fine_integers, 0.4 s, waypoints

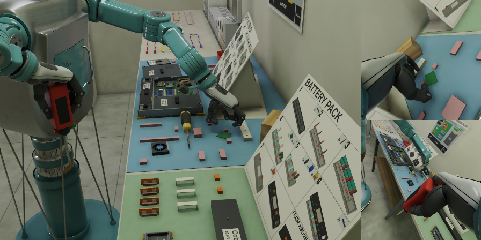R 335 -395 239, -2 15 -99, 62 78 10, 35, tips 16 13 124, 21 63 125, 5 64 125. L 653 -30 28, 0 1 -100, -100 8 0, 28, tips 17 -18 106, 16 -77 108, 6 -44 75. Base. Camera 818 -1144 624, -24 86 -45, 97 24 -5
33526,-39520,23861,-10039,-28943,-2038,3538,1631,1321,12424,2106,6350,12538,528,6368,12527,65328,-2981,2780,-21244,23065,26,2757,1660,-1774,10628,1631,-7679,10793,607,-4382,7460,0,0,0

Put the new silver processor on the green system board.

33509,-39554,23938,-10008,-28968,-2059,2061,1958,5717,11025,2015,3473,11226,494,4762,11805,65072,-4067,677,-18545,25344,-10,2890,1670,-1760,10607,1633,-7685,10788,605,-4382,7471,-30,43,4
